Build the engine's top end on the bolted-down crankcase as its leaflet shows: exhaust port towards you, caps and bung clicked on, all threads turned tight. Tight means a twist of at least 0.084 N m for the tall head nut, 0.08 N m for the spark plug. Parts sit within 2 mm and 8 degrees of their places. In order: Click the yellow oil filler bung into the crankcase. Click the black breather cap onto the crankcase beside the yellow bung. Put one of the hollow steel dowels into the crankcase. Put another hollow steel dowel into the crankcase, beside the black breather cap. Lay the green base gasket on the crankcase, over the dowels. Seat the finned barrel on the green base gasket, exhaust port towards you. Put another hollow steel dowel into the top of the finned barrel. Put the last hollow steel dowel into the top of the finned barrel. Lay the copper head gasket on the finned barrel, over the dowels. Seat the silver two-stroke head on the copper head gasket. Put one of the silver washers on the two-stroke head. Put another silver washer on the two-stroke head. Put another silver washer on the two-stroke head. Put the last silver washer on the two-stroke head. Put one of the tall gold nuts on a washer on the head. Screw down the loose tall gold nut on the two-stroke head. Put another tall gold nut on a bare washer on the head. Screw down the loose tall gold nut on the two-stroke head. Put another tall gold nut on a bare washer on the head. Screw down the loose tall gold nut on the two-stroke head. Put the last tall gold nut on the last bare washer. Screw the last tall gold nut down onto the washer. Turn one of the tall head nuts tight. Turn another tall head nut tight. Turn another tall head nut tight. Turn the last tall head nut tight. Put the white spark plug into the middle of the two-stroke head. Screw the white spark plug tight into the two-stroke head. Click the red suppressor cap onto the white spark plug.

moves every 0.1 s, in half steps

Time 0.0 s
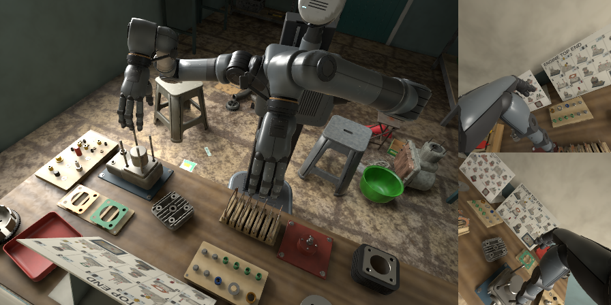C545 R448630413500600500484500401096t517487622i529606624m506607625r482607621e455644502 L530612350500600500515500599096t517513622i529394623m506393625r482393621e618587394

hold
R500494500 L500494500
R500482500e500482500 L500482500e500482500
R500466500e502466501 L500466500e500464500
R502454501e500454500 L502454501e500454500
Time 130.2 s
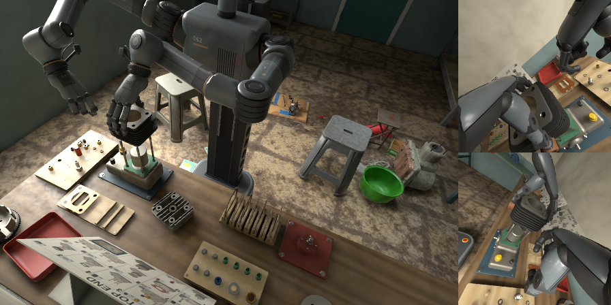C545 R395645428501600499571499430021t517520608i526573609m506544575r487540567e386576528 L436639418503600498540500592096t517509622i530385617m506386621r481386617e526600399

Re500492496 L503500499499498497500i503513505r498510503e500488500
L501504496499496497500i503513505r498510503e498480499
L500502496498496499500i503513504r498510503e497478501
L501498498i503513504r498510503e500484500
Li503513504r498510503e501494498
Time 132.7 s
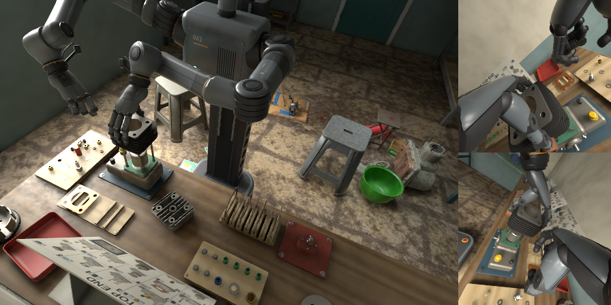C545 R396645428501600499571499430021t517520608i526573609m506544575r487540567e386576528 L436648417504600498538500592096t517509622i530385617m506386621r481386617e525600399

L501534503t500466503i504513505r497510503
L504534501i504513505r497510503
R501498503 L503534503i504513504r497510503e495512502
L501534503i504513504r497510503e492512503
L503534503i504513504r497510503e497516503
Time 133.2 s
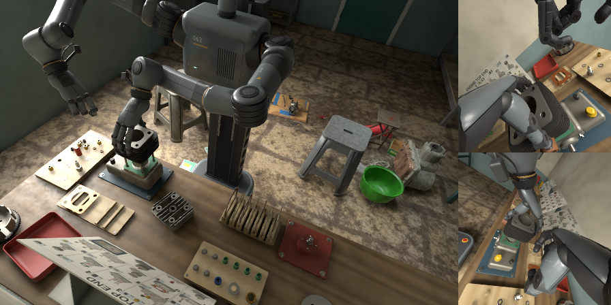C545 R395645428501600499571499430021t517520608i526573609m506544575r487540567e386576528 L436660417504600498538500592096t517509622i530385617m506386621r481386617e525605399

L503530503i504513504m499516502r497510503e497514503
L503524503i504513505r497510503e497510503
L503516503i504513505r497510503e497506501
L501510503i504513505r497510503e497504501
L501506503t500467503i504513505m499516503r497510503e497502501
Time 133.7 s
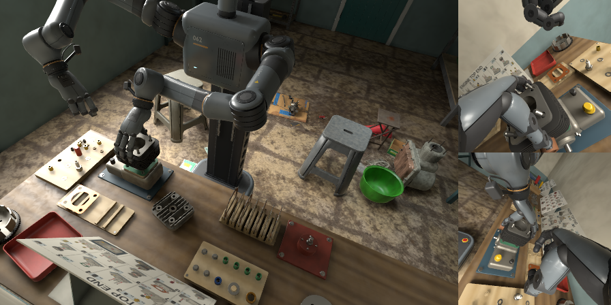C545 R395645428501600499571499430021t517520608i526573609m506544575r487540567e386576528 L436668417504600499538500592096t517509622i530385617m506386621r481386617e525609400

L501504503i504513504r497510503e495500502
L503506503i504513504m499516502r497510503e497502501
L503506503i504513504m499516502r497510503e499506502
L503504503i504513504m499516502r497510503e499506502
L500502504499500497500i504513504m499515502r497510503e497500501
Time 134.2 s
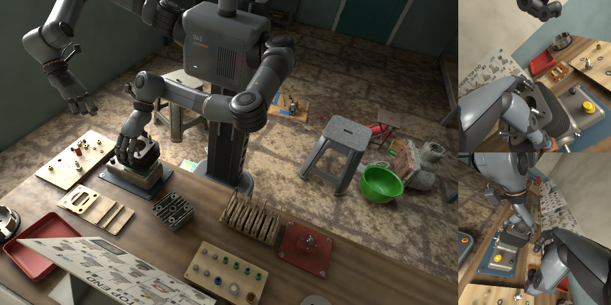C545 R396645428501600499571499430021t517520608i526573609m506544575r487540567e386575528 L436670417503600498538500592096t517509622i530385617m506386621r481386617e525610400

Li504513504m499515502r497510503e496496500
Li504512504m499515502r497510503
Li504512504m499515502r497509503
Lt500472503i504509503m499512502r496507503
Lt499481504i505505503m499509502r496506502
Lt499487503i505503502m499508502r496507502
Lt499491503i506501501m499507502r496508503
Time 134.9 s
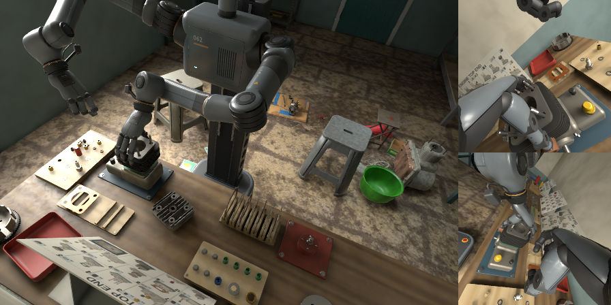C545 R396645428501600499571499430021t517520608i526573609m506544575r487540567e386576528 L436671417503600498538501593096t517511622i530384616m506386621r481386617e525610400

Lt499492502i505501500m499507501r496506502
Lt499492502i505501500m499506501r496505502
Lt501491502i500502501m500502500r500501501
R499500502 Lt501501500i500499500m500497499
hold
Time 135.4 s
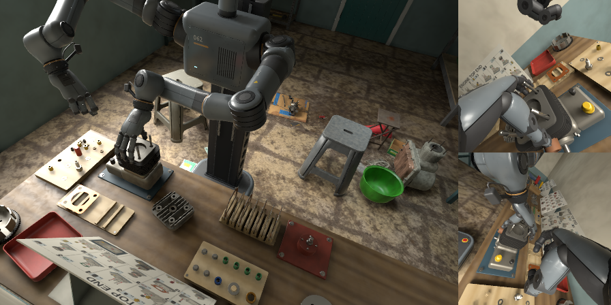C545 R396645428501600499571499430021t517520608i526573609m506544575r487540567e386576528 L436670418504600498538501593096t516507623i530383616m506389621r482389619e524609400

R501500498 L504508501r500499499
L504506501
Lt500499500m500499500
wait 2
L502500501
L502496501
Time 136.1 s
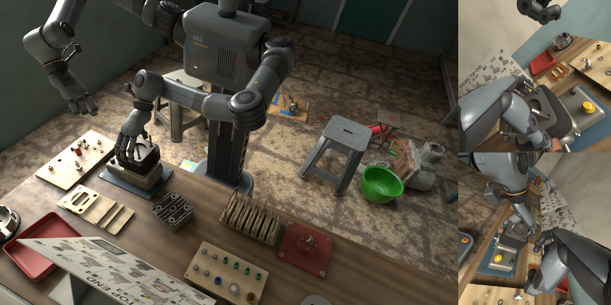C545 R396645428501600499571499430021t517520608i526573609m506544575r487540567e386576528 L436669418504600498538501592096t517508623i530383616m506387621r482388618e524609400

L502504501
hold
hold
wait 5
Lt500501499i500499499m500499499r500499499
Lt500502499i500498499m500498499r500498499
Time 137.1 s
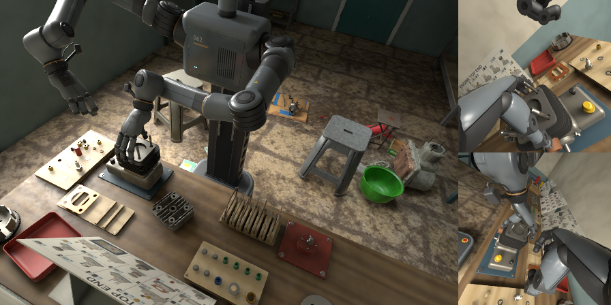C545 R396645428501600499571499430021t517520608i526573609m506544575r487540567e386576528 L436670418504600498538500592096t517508623i530383616m506387620r482388618e524609400

Lt500503499i500497498m500497498r500497498
L502502501t500504499i500497498m500497498r500497498
L502502501502500501500t500512496i501492494m500493496r499492494
Lt500515494i501491492m500494496r499492495
R500500500 Lt500514494i501491492m500495497
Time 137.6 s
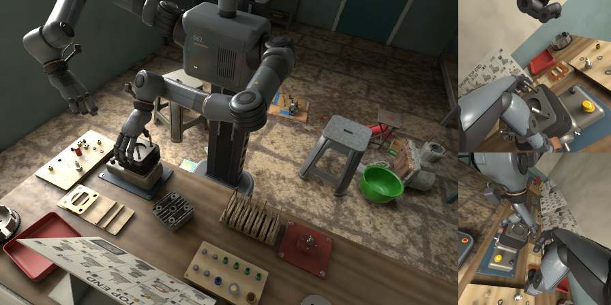C545 R396645428501600499571499430021t517520608i526573609m506544575r487540567e386576528 L436670418504600499538500592096t516519619i531374610m506380616r481380613e525610400

Lt500509495i500497498
Lt500505497i500502502
L500498500i499505505
Li499506505
Li499505505
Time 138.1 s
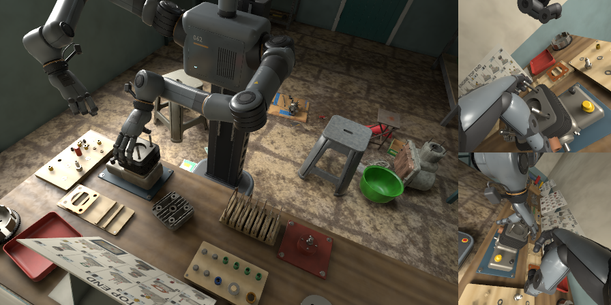C545 R396645428501600499571499430021t517520608i526573609m506544575r487540567e386576528 L436670418504600499538500592096t516529614i531375610m506378615r480378612e525610400

L500494500
L500482500i500502502
L500468500
L500450500
L502438501e499468497
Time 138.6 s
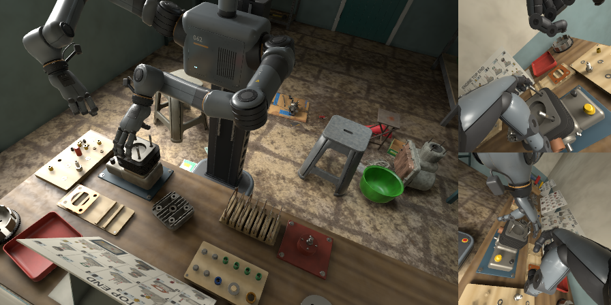C545 R396645428501600499571499430021t517520608i526573609m506544575r487540567e386576528 L436663418504600499538500592096t516529614i531378614m506378615r480378612e525607400

L500436500e496464499
L503440497
L514450493500504500500
L530460480500510500500
L555476464500518500500
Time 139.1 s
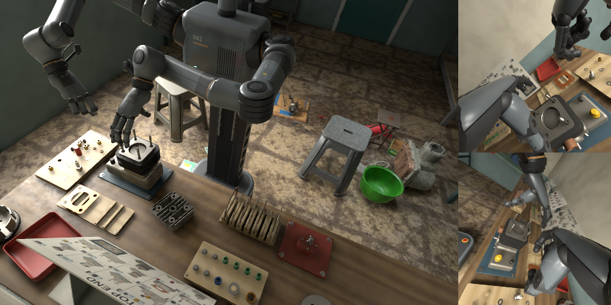C545 R395645428501600499571499430021t517520608i526573609m506544575r487540567e386575528 L439648416504600498541500591096t516529614i531378614m506378615r480378612e530600397

L578490449502526501500
L593494438501530503500e646492485
L601494435502532501500e657488500
L601494437502532501500e658482520
L599494436502532501500
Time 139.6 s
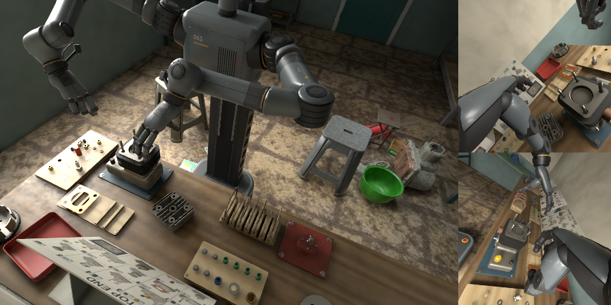C545 R396645428501600499571499430021t517520608i526573609m506544575r487540567e386575528 L464646399502600498565500576096t516529614i531378614m506378615r480378612e568597396

L599494434502532501500
R499498502 L597492435502530501500
L588494442502528501500
L570494453502522501500
L547496467502514501500
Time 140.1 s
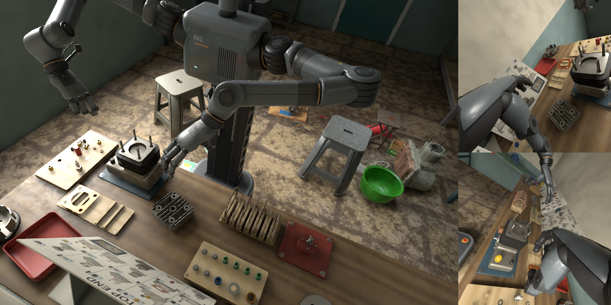C545 R396644428501600499571499430021t517520608i526573609m506544575r487540567e386576528 L488644384500600500583500555096t516529614i531378614m506378615r480378612e598590412

L527498481500508500500
hold
hold
hold
R501500498 L503500499
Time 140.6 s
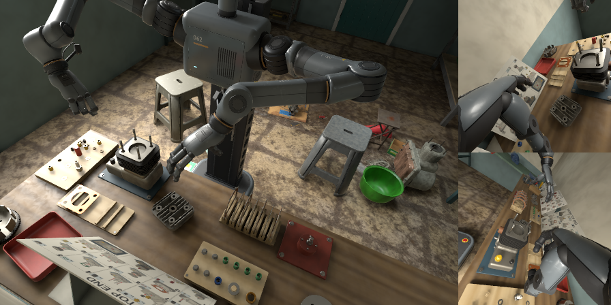C545 R396645428501600499571499430021t517520608i526573609m506544575r487540567e386576528 L491644381500600500585500552096t516529614i531378614m506378615r480378612e600588414

hold
R500500500 L500500500
hold
hold
L498502499
hold
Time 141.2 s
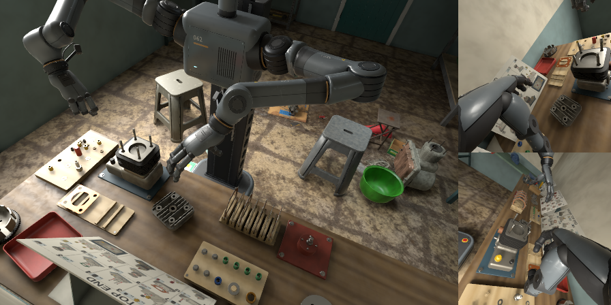C545 R396645428501600499571499430021t517520608i526573609m506544575r487540567e386576528 L491644381500600500585500552096t516529614i531378614m506378615r480378612e600588414

L498502499
hold
hold
L502500501
Rt500499502i500502503
Rt500493509i501510511
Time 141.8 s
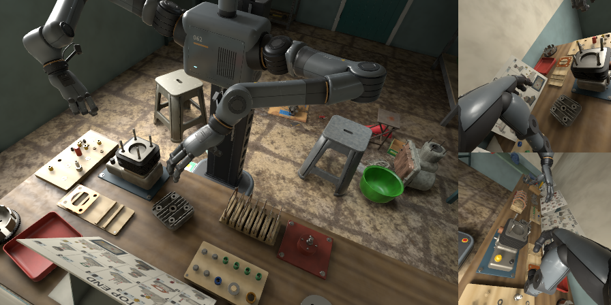C545 R396645428501600499571499430022t517520608i526573610m506544575r487540567e386576528 L491645381500600500585500552096t516529614i531378614m506378615r480378612e600588414

Rt500481515i502522515
Rt500473512i502528510
Rt500476505i502518504
Ri501508500
Ri500503499
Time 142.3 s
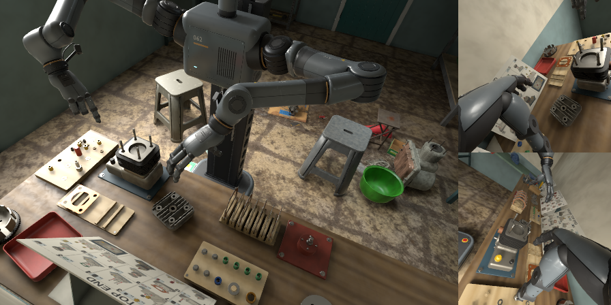C545 R396645428501600499571499430064t517492623i529603624m506544575r487540567e386576528 L491645381500600500585500552096t516529614i531378614m506378615r480378612e600588414

Rt500496500
Ri500502500
hold
hold
R490508503503506499500t500512502i499489502
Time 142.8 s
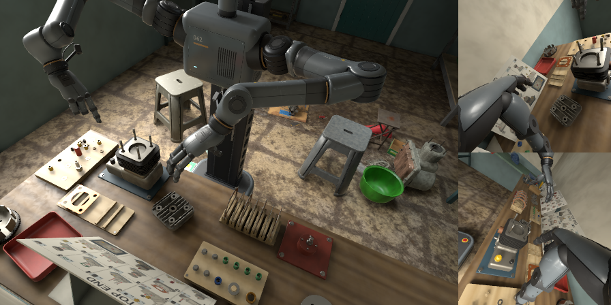C545 R396645428501600499571499430071t517487622i529605624m506544575r487540567e386576528 L491645381500600500585500552096t516529614i531378614m506378615r480378612e600588414

R479520504503516497500t500518502i499489501
R460536510507530494500t500517501i499488500
R443552514512542492500t500511500i499490500
R426570518513554488500t500511500i499488500
R414580522514564486500t500513500i499487500
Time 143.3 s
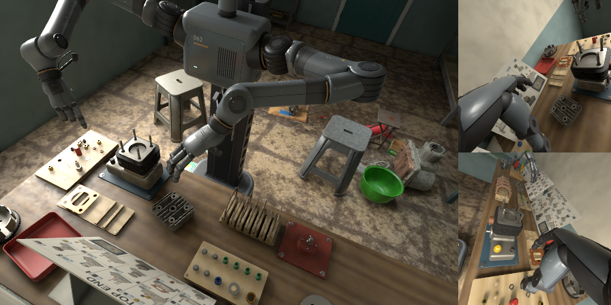C545 R386654431507600505550501414043t517506624i527589625m506544575r487540567e385578529 L491645381500600500585500552096t516529614i531378614m506378615r480378612e600588414

R407586523514568482500t500514500i499489500
R406586525510566480500i499488500e492512482
R412582525507564481500t500507500i499488500
R420574522505558483500t500506500i499488500
R442566516503544488500t500508500i500494500
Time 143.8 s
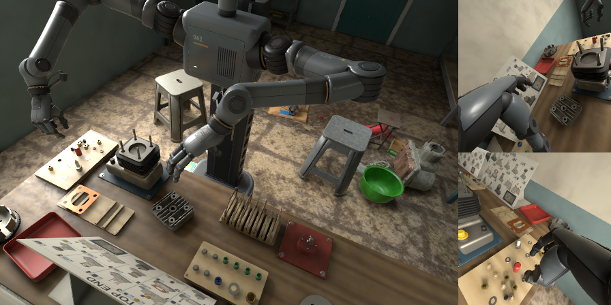C545 R360679438531595504487508401016t517523624i525568625m506544575r487540567e383583524 L491645381500600500585500552096t516529614i531378614m506378615r480378612e600588414

R461556510501528492500t500503500i500495500
R483544506500514496500t500504500
R496534500t500503499i500495499
R501518498t501514496i499485495m500500498r500500498
Rt500503499i500497499m500501500r500500499
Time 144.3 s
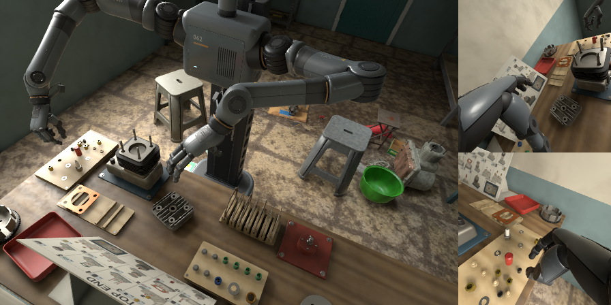C545 R355690440535594500475509404003t517531623i525559624m506544574r487540566e381588520 L491645381500600500585500552096t516529614i531378614m506378615r480378612e600588414

Rt500508498i499493498m500500498r500500498
R500500500t499494502i501509503m500500501r500500501
R502502501
R508506501
R514512503501500503500i500502500
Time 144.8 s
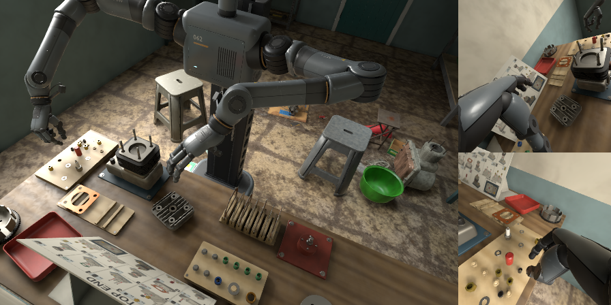C545 R355690440534594500475509404006t517531623i525562625m506544575r487540566e381588520 L491645381500600500585500552096t516529614i531378614m506378615r480378612e600588414

R520520504
R522524504501500503500
R518526503
R510524502
R504526500502500501500
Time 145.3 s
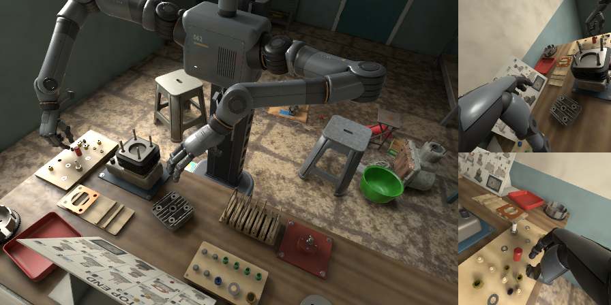C545 R360697441533595500475509404006t516530624i525562625m506544575r487540566e381589519 L491645381500600500585500552096t516529614i531378614m506378615r480378612e600588414

R500526500
R500522500e498518499
R500520500
hold
R500502500
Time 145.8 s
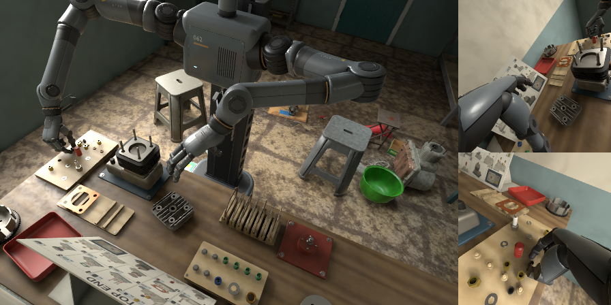C545 R360702440532595501475510404006t516530624i525562624m506544575r487540566e380593517 L491645381500600500585500552096t516529614i531378614m506378615r480378612e600588414

hold
Ri500502501
Rt500503500i500500501
R499502502t501506500i500497501
R499504502t500505500i499496500
R499504502500500500500t500505500i499494500
Rt500504500i500493500
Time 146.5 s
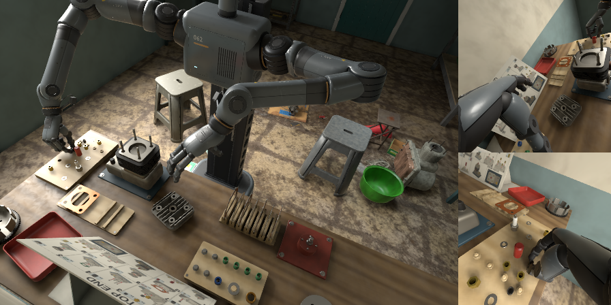C545 R360702440532595501474509404000t517535624i525559625m506544575r487540566e380593517 L491645381500600500585500552096t516529614i531378614m506378615r480378612e600588414

R500504506t500501500i500498500 L497500501
Rt501504499i500496498m500500499r500500499
R500506504m500500497r500500497
Rt501507499i500493498
Rm500500497r500500497
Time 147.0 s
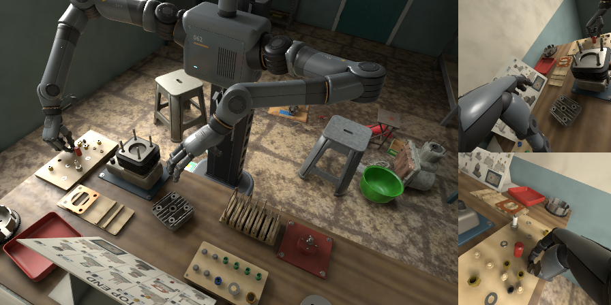C545 R360702441532595500474509404000t517536624i524557625m506544572r487540564e381593518 L491645381500600500585500552096t516529614i531378614m506378615r480378612e600588414

Rm500500497r500501498
Rt501506498r500501498
hold
R500506500
hold
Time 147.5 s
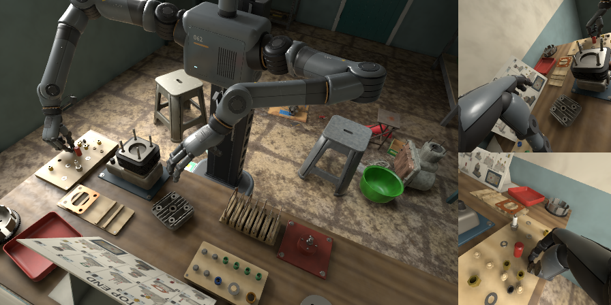C545 R360702441532595500474509404000t516536624i524557626m506544569r487541562e381593518 L491645381500600500585500552096t516529614i531378614m506378615r480378612e600588414

R501502503
R501492503
R502476501
R503458499
R506446500
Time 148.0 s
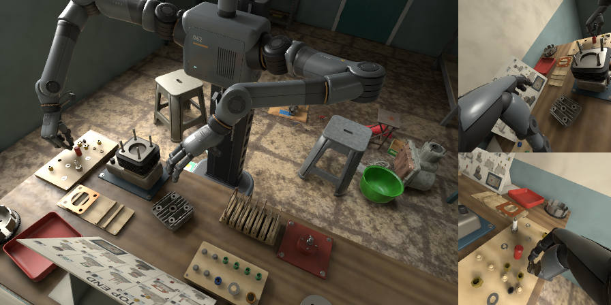C545 R360697441532595501474509404000t516536624i524557626m506544569r487541562e381590520 L491645381500600500585500552096t516529614i531378614m506378615r480378612e600588414

R519428497500498500500
R530412495
R537398493502496501500
R544392492502494501500 L502500501
R555402487500494500500
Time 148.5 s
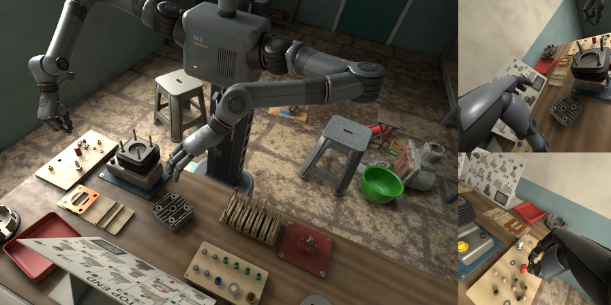C545 R368672439532595502477510403000t516536624i524557626m506544569r487541562e386581533 L491645381500600500585500552096t516529614i531378614m506378615r480378612e600588414

R566418485500496500500
R581440481500494500500
R595458478501494498500
R607472474501494498500
R614482472500494500500
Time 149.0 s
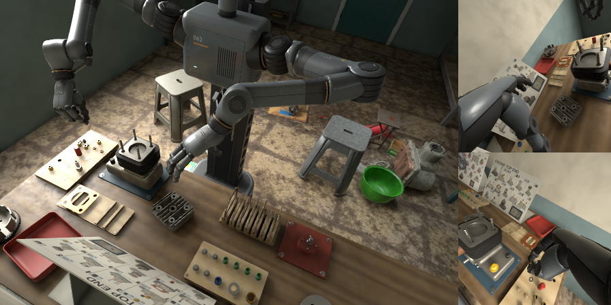C545 R389657434532595503481510402000t516536624i524557626m506544569r487541562e388579539 L491645381500600500585500552096t516529614i531378614m506378615r480378612e600588414

R619488472500494500500
R619486472498494499500
R617486471499494497500
R612488473e487494445
R579492480500498500500e494480450
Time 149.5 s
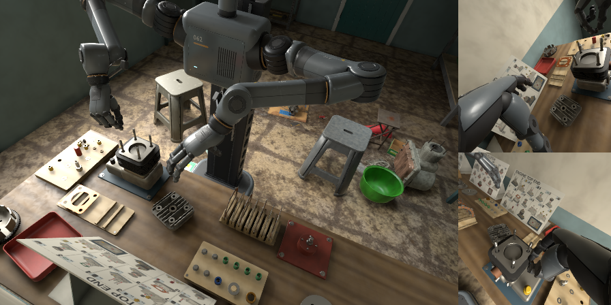C545 R424653425532595505488510401000t516536624i524557626m506544569r487541562e385579529 L491645381500600500585500552096t516529614i531378614m506378615r480378612e600588414

R543494489500498500500t503506499e505462465
R525496497e526420463
R520496497e530418462
R519496495500500500500e524438467 L500498500
R521498491e513470473
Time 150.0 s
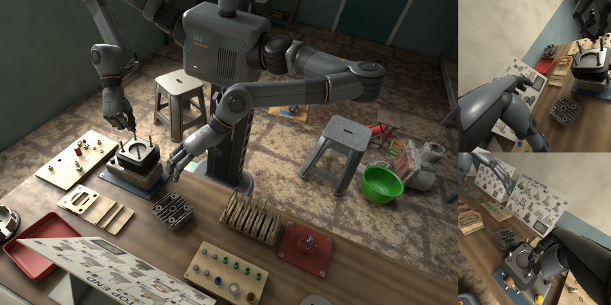C545 R434652422532594506489510401000t517536624i524557626m506544569r487541562e390563518 L491645381500600500585500552096t516529614i531378614m506378615r480378612e600588414

R523500492e508484475
R523498492500498500500e507484477
R529498492e509482471
R543496494499498502500e513478467
R545500494e511484466
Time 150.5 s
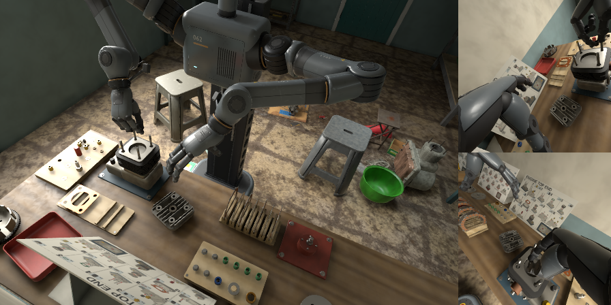C545 R442651420532595506491510401000t517536624i524557626m506544569r487541562e392558510 L491645381500600500585500552096t516529614i531378614m506378615r480378612e600588414

R527510496498498499500
R509516499
hold
R497502501
hold
